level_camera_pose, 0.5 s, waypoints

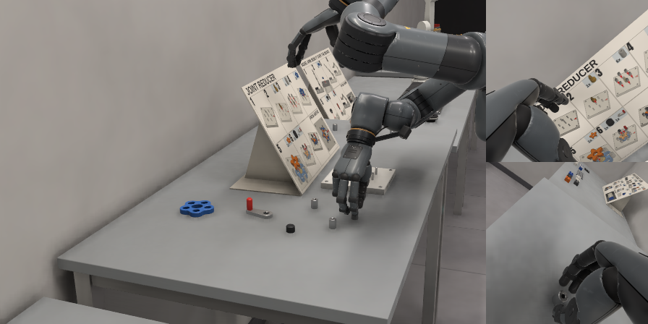R 231 522 1282, 1 100 0, -56 1 -83, 25, tips 16 26 123, 25 68 125, 6 68 124, -13 40 66. L 177 239 1524, 0 100 0, 91 0 -40, 96, tips 17 13 122, 29 -106 123, 6 -107 125, -18 -107 121. Camera 1373, -1 31 95, 100 3 0
R558631570501600500444501417025t500500500i500500500m500500500r500500500 L544560631500600500591500460096t500500500i500500500m500500500r500500500

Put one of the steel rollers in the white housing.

R558633570500600500444501417010t500507500i500491500m500491500
